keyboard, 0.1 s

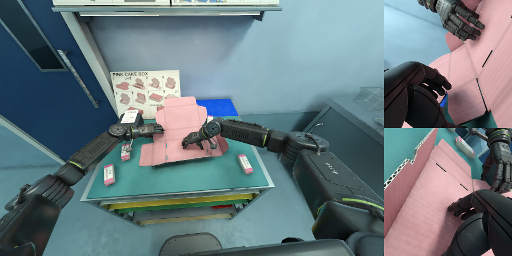R 4 567 400, -2 100 8, -100 -3 8, 81, tips 13 -12 103, 18 88 105, 3 89 104, -11 90 102, -24 88 86. L -197 544 477, 29 80 52, -90 41 -13, 56, tips 13 -5 104, 18 -74 106, 3 -73 105, -10 -74 102, -23 -75 91. Base. Head -5 46. Camera 1451, 0 72 69, 100 0 0

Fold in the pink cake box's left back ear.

R> x1 thumb 0 1 0 L> d6 r2 s1 x4 thumb 0 -2 0 index 0 2 0 middle 0 3 0 ring 0 3 0 little 0 3 1
